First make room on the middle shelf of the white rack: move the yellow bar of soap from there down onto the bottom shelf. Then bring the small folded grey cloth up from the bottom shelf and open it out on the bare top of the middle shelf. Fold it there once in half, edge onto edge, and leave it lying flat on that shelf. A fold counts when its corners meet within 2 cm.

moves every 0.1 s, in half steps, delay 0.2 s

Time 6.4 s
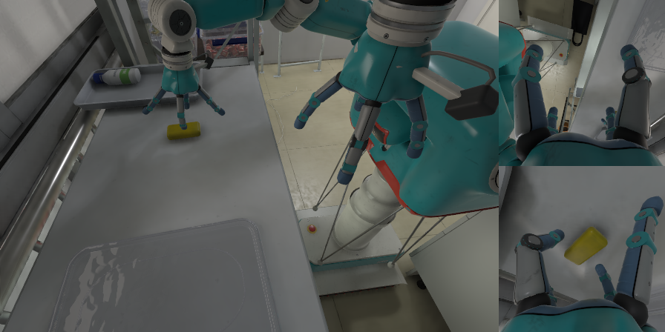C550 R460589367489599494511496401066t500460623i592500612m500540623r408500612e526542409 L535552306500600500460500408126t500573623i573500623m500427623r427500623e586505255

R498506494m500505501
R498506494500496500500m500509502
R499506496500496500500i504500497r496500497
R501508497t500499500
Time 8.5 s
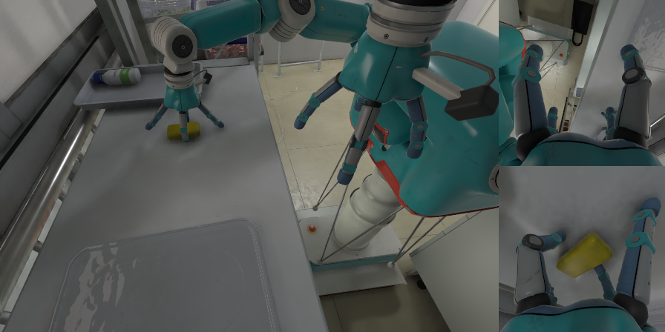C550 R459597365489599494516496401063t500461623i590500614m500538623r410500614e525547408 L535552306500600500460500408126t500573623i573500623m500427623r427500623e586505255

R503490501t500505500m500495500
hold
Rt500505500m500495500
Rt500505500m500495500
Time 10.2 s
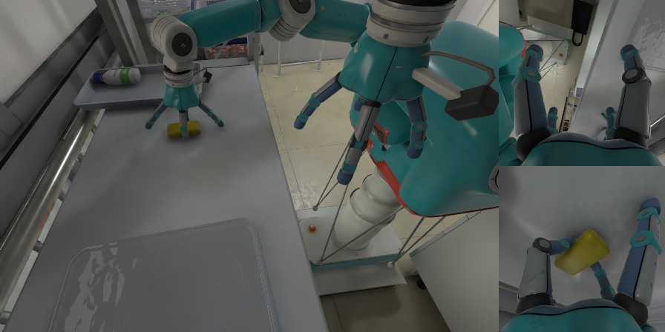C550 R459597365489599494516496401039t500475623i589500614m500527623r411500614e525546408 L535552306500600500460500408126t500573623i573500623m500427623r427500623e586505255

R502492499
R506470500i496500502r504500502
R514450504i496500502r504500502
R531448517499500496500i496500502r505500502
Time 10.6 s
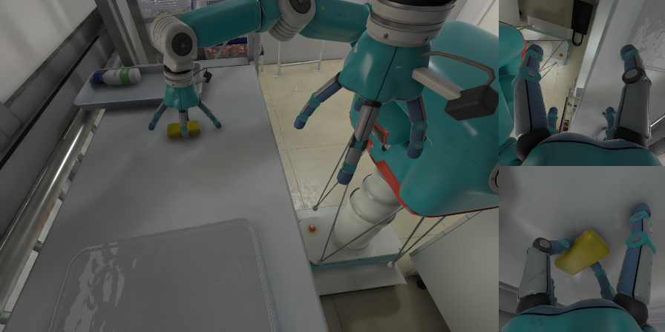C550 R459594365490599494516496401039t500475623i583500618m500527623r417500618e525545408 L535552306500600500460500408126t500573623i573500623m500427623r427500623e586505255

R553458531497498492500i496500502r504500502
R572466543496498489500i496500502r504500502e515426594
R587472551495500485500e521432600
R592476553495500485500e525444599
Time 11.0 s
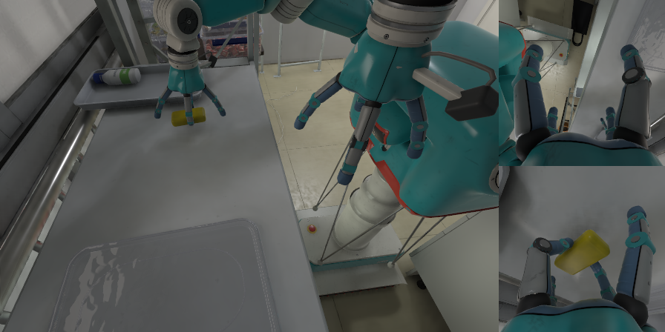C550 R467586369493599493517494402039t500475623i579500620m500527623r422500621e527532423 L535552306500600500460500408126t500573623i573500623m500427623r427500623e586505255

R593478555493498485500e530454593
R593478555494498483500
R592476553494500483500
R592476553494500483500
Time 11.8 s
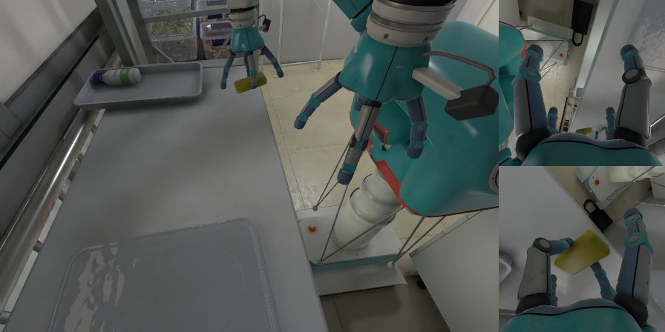C550 R507577393515598484515482403039t500475623i577500622m500527623r424500622e543518462 L535552306500600500460500408126t500573623i573500623m500427623r427500623e586505255

R585504564499500485500e546512573
R579520566499500485500e545520569
R575534565502502487500
R567546566503502490500
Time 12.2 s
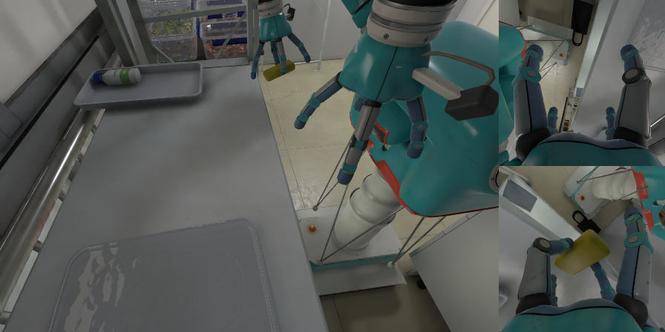C550 R526577406525595482513478403039t500475623i577500622m500527623r424500622e554520478 L535552306500600500460500408126t500573623i573500623m500427623r427500623e586505255

R560556564504504492500
R549570557505506496500
R535582547504508501500
R517594530502510506500e513532525
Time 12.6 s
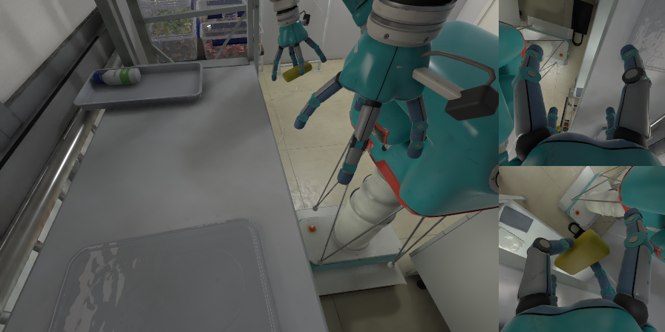C550 R540589420531594483509479403039t500475623i577500622m500527623r424500622e562529492 L535552306500600500460500408126t500573623i573500623m500427623r427500623e586505255

R501600516499512509500e498524511
R490600508499514511500e481522500
R484600503501514515500e472526497
R481600500499514515500e465536495
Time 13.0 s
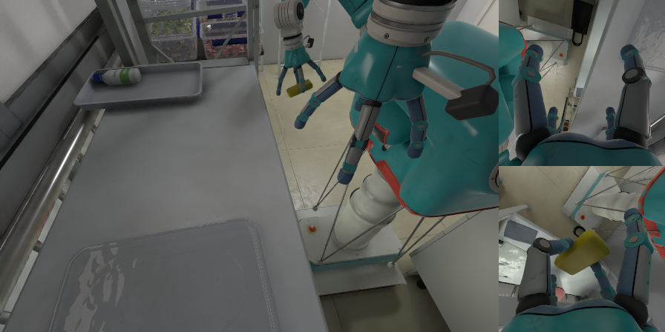C550 R542611426525595481501480402039t500475623i577500622m500527623r424500622e562535495 L535551306500600500460500408126t500573623i573500623m500427623r427500623e586505255

R479600501499516515500
R479600501499516515500e457546491
R481600500499514515500e456552489
R481600500499514517500
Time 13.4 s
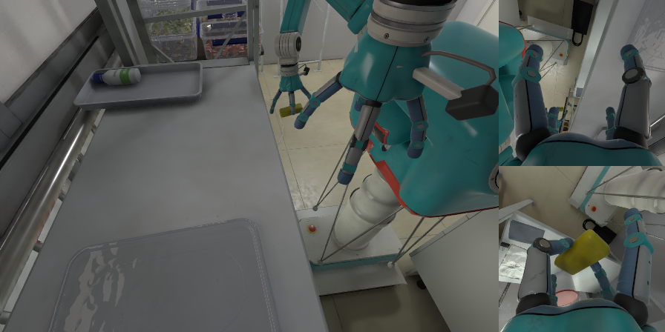C550 R537634426513597479492480402039t500475623i577500622m500527623r424500622e553544493 L535552306500600500460500408126t500573623i573500623m500427623r427500623e586505255

R481600500499514517500
R481600500499514515500
R481600500499514515500
R479600501499516515500
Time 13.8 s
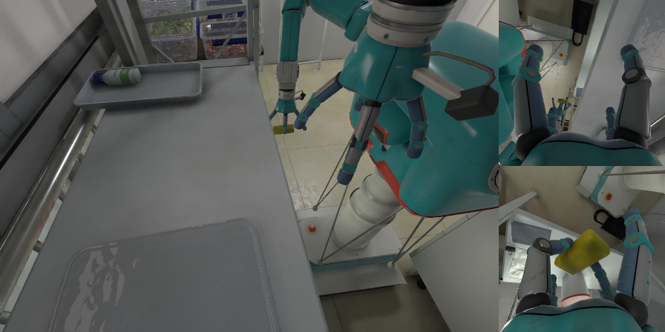C550 R532660426498597477483477404039t500475623i577500622m500527623r424500622e544558490 L535552306500600500460500408126t500573623i573500623m500427623r427500623e586505255

R479598501499516515500
R481592500501514515500
R483582499500512513500
R485562501499508511500
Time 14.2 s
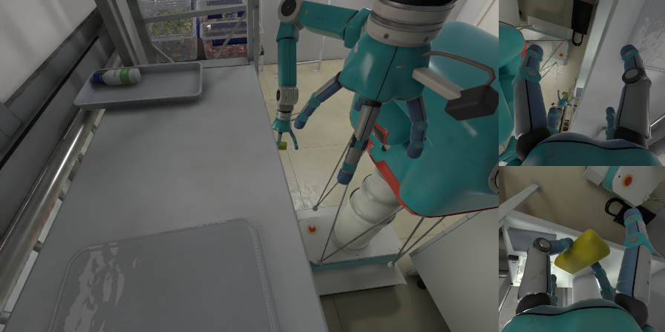C550 R528680426487596477476474406039t500475623i577500622m500527623r424500622e541578488 L535552306500600500460500408126t500573623i573500623m500427623r427500623e586505255

R490542501501506508500
R494522500500504506500
R498506501
hold
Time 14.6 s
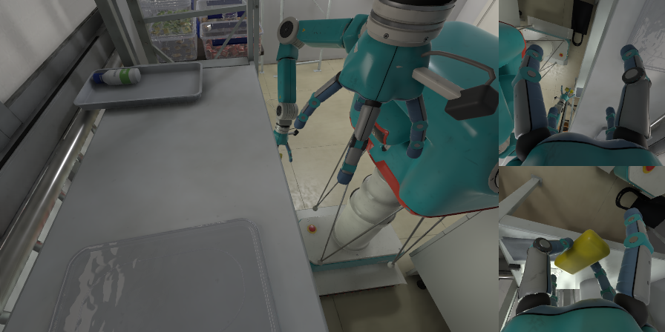C550 R525693426479595478472473408039t500475623i577500622m500527623r424500622e543589487 L535552306500600500460500408126t500573623i573500623m500427623r427500623e586505255

hold
hold
Re517514511
Re535530522
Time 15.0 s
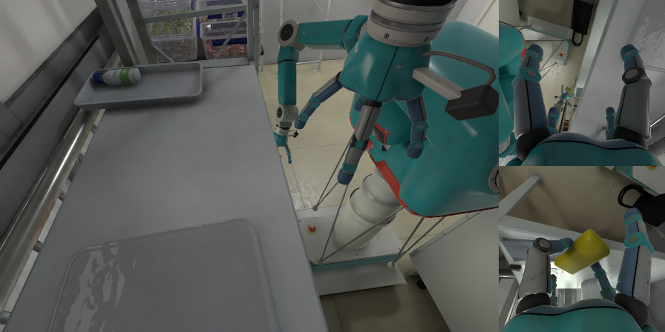C550 R525693426478595478472472408039t500475623i577500622m500527623r424500622e543590488 L535552306500600500460500408126t500573623i573500623m500427623r427500623e586505255

Re542536524
R500496500e543536521
Re544538517
Re545540514
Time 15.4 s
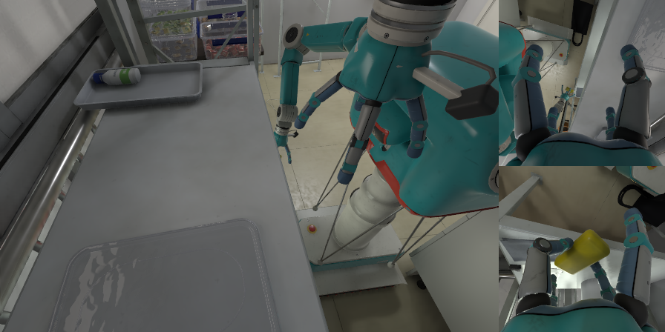C550 R525693426478595478472472408039t500475623i577500622m500527623r424500622e551596492 L535552306500600500460500408126t500573623i573500623m500427623r427500623e586505255

Re544540512
Re546542510
Re551546506
R500498500501500502500e551546502
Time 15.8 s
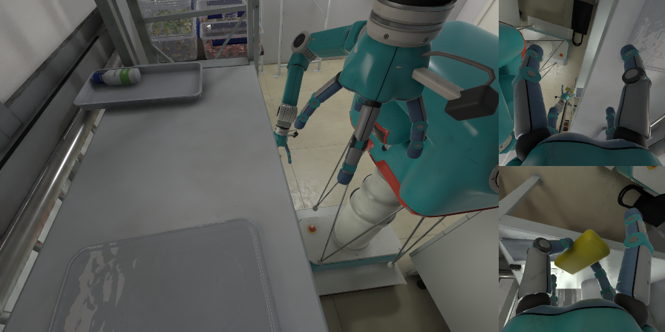C550 R525693426479595478472472408039t500475623i577500622m500527623r424500622e561605495 L535552306500600500460500408126t500573623i573500623m500427623r427500623e586505255

R499498498e550548498
Re552550493
Re556552490
Re556552483
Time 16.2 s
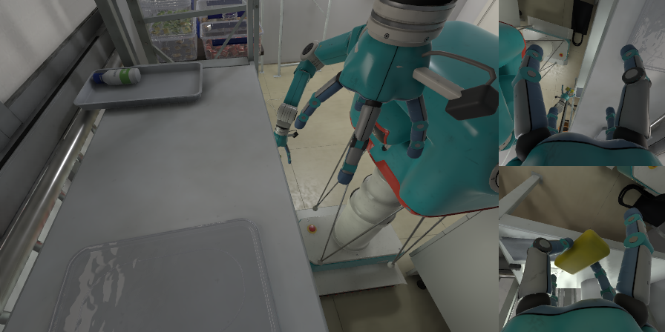C550 R525693426478595478472472408039t500475623i577500622m500527623r424500622e572615495 L535552306500600500460500408126t500573623i573500623m500427623r427500623e586505255

Re556552477
Re557554470
Re557556462
R499496498e555554456
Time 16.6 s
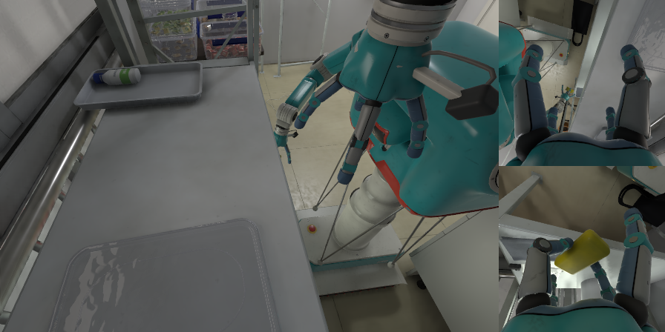C550 R525693426478595478472472408039t500475623i577500622m500527623r424500622e584627490 L535552306500600500460500408126t500573623i573500623m500427623r427500623e586505255

R500496500e543542460
Re522520478
hold
hold
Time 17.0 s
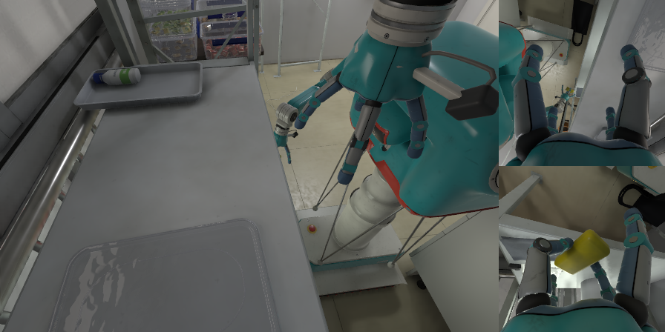C550 R525693426479595478472472408039t500475623i577500622m500527623r424500622e593635483 L535552306500600500460500408126t500573623i573500623m500427623r427500623e586505255

hold
R481506481506506498500
R457518462513514494500
R438526443516520490500
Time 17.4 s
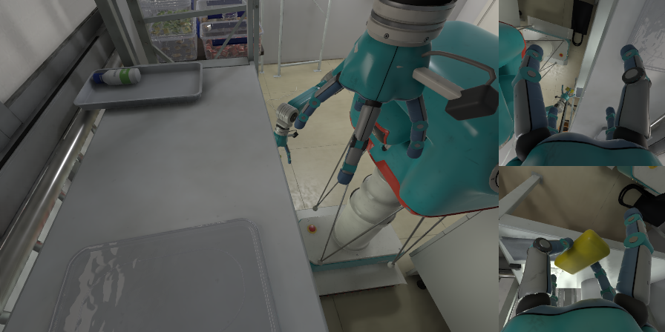C550 R523694425479596480470474408039t500475623i577500622m500527623r424500622e591636481 L535552306500600500460500408126t500573623i573500623m500427623r427500623e586505255

R429526435518526490500
R425518428515530489500
R423510423511532488500
R424504424509532489500
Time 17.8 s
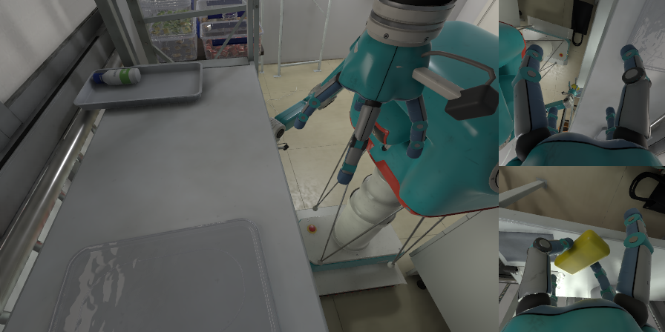C550 R508700411485599495452488413039t500475623i577500622m500527623r424500622e572642460 L535552306500600500460500408126t500573623i573500623m500427623r427500623e586505255

R429504429507530489500
R448518446504524492500
R468536467503516497500
R485542486502508499500
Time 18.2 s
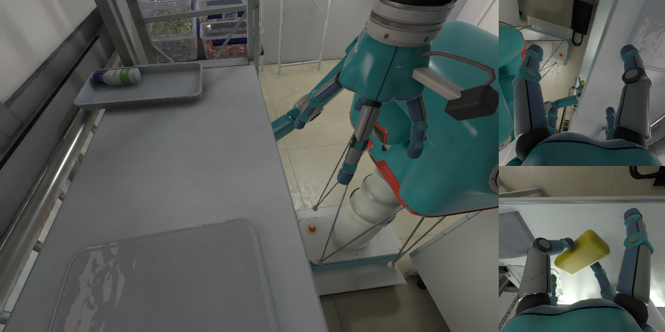C550 R494703396493600502434497425039t500475623i577500622m500527623r424500622e555638438 L535552306500600500460500408126t500573623i573500623m500427623r427500623e586505255

R497536497
R501520502
R500504500
hold
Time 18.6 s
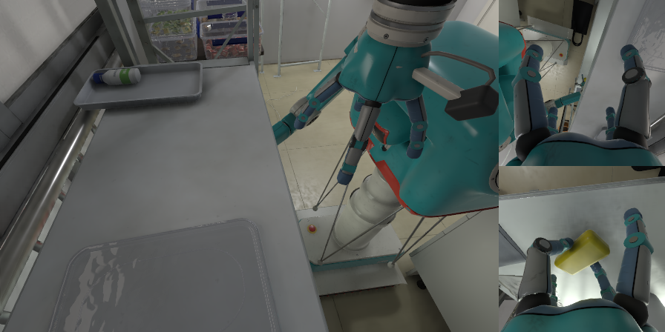C550 R492711394494600504431498428039t500475623i577500622m500527623r424500622e553637432 L535552306500600500460500408126t500573623i573500623m500427623r427500623e586505255

hold
R503498501
R503502501
R500506500
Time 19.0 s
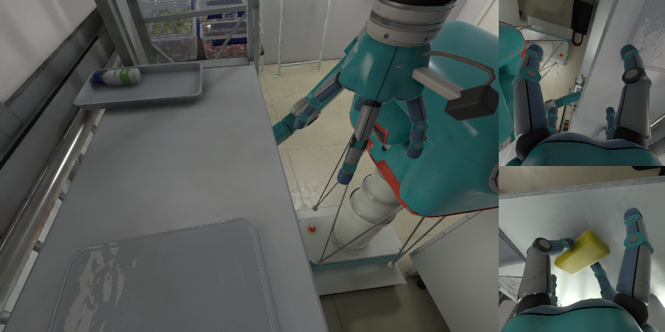C550 R492711394494600503431498428039t500475623i577500622m500527623r424500622e553637432 L535552306500600500460500408126t500573623i573500623m500427623r427500623e586505255

R500508500
R500508500
R502506499
R502506499
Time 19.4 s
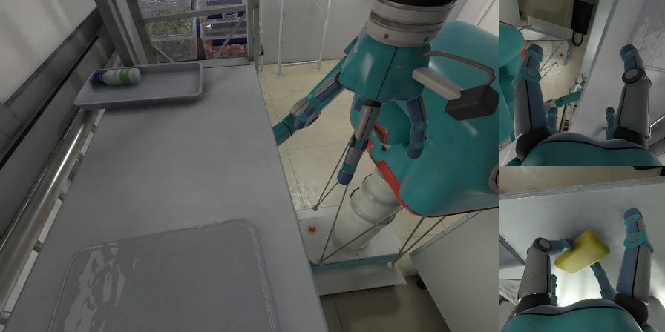C550 R492713394494600503431498428039t500475623i577500622m500527623r424500622e553636431 L535552306500600500460500408126t500573623i573500623m500427623r427500623e586505255

R501508502
R500496500
hold
hold
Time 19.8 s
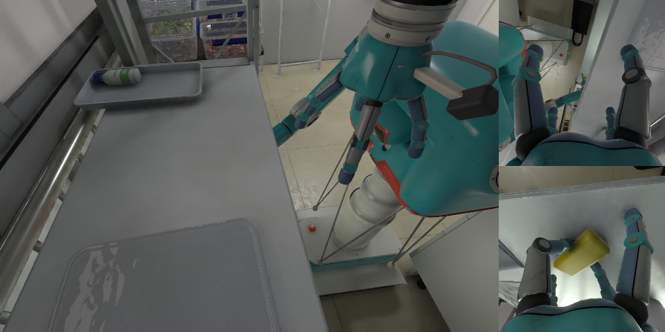C550 R492714394494600503431498428039t500474623i577500622m500527622r424500622e552636430 L535552306500600500460500408126t500573623i573500623m500427623r427500623e586505255

R503496501
hold
hold
R500498500t500513495i499500500m500481493r501500500
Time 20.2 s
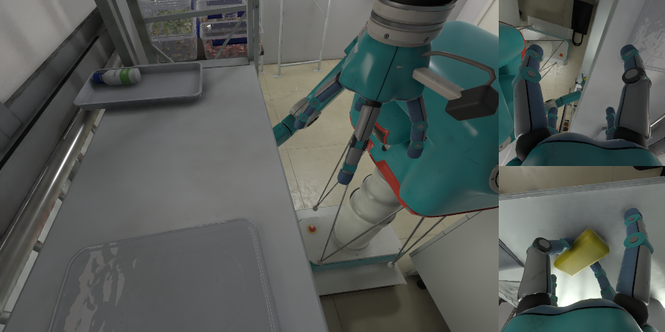C550 R492714394494600503431498428039t500474623i577500622m500527622r424500622e553636430 L535552306500600500460500408126t500573623i573500623m500427623r427500623e586505255

Rt500505498m500493498
Rt500499500i501500500m500501500r499500500
Rt500498500i501500500m500502500r499500500
Rt500497500m500503500
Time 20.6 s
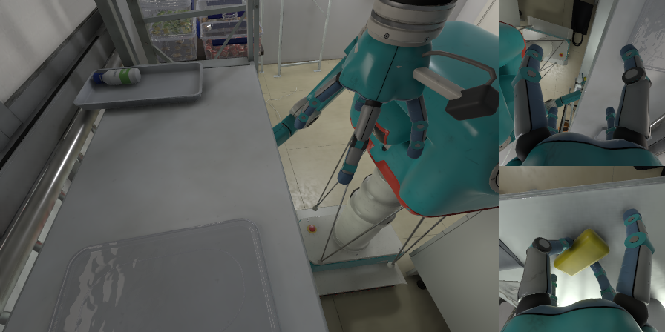C550 R492714394494600503431498428041t500473623i576500622m500528623r424500622e553636430 L535552306500600500460500408126t500573623i573500623m500427623r427500623e586505255

Rt500496500m500504500
Rt500492500i509500495m500508500r491500495
Ri514500492r488500493
Ri514500491r489500493
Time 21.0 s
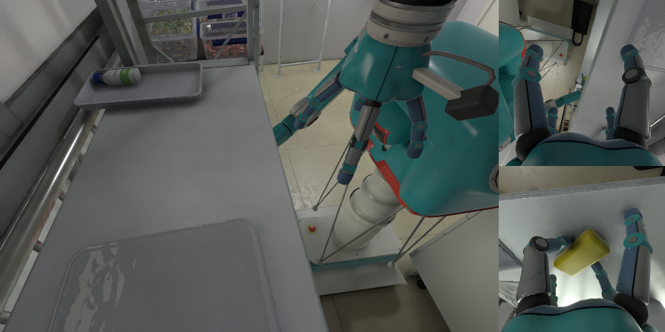C550 R492714394494600503431498428051t500468623i578500621m500532623r422500621e553636430 L535552306500600500460500408126t500573623i573500623m500427623r427500623e586505255

Rt500498500r489500492
Ri506500495r491500493
Ri505500496
Rr496500497
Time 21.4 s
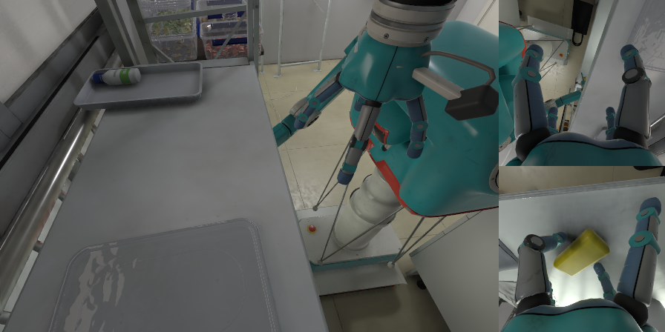C550 R492714394494600503431498428061t500463623i592500612m500537623r408500612e553636430 L535552306500600500460500408126t500573623i573500623m500427623r427500623e586505255

Ri502500498
Ri501500499r499500499
hold
Ri502500498
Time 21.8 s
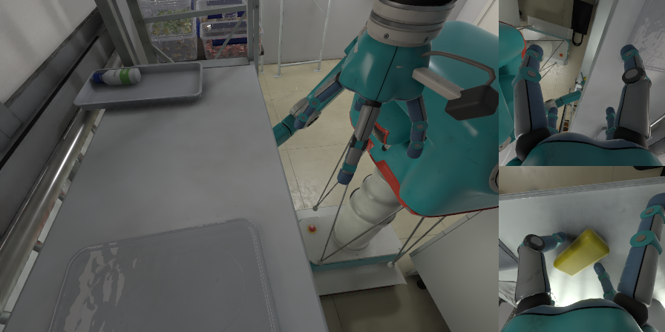C550 R492714394494600503431498428061t500463623i595500610m500537623r404500609e553636430 L535552306500600500460500408126t500573623i573500623m500427623r427500623e586505255

R500494500
R500476500
R501454502t500503500i502500498m500497500
R499444511500504500500t500510500m500489500
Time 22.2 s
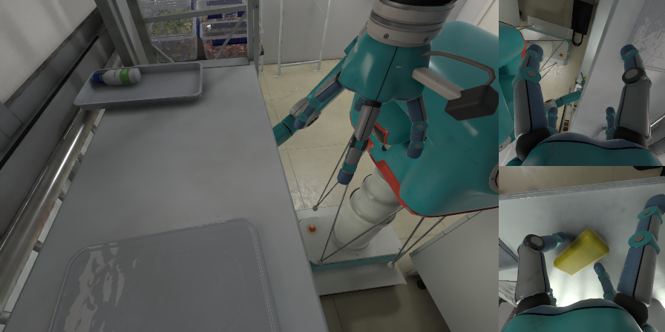C550 R492711394494600503431498428061t500463623i594500610m500537623r407500611e553636431 L535552306500600500460500408126t500573623i573500623m500427623r427500623e586505255

R495448523499508498500t500504499i502500499m500494499
R487468549499516498500t500501500i502500498m500499500
R480486572499524498500t500501500m500499500
R477498588501530497500t500508499i499500501m500490498r498500498
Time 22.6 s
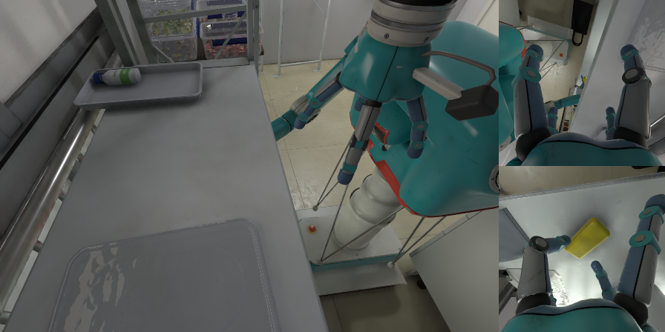C550 R490702400494600503426498432049t500468623i595500610m500531622r407500611e553637437 L535552306500600500460500408126t500573623i573500623m500427623r427500623e586505255

R475502593501532497500t500501500i501500499m500499500r497500497
R473504594499534498500t500502500m500497500
R473502594500534500500t500508498i498500502m500489497r499500499
R476500584500528500500t500501500i501500500m500498500r497500497
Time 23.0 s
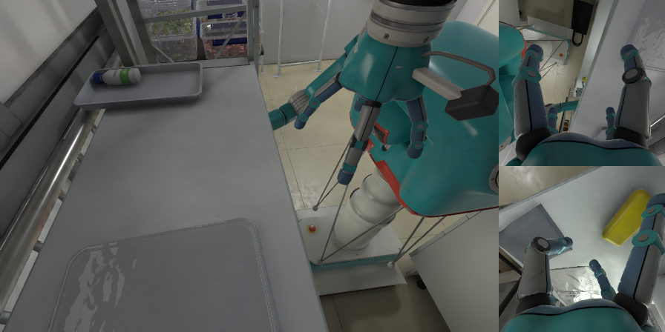C550 R485703420498600504412500452042t500472623i596500609m500527622r407500612e552635445 L535552306500600500460500408126t500573623i573500623m500427623r427500623e586505255

R478500573499524498500t500507498i497500502m500491497r498500498
R483500556502520499500t500497501i501500499m500505502r498500498
R489500542502514499500i503500498
R495498523500508500500t500496502i502500498r498500498
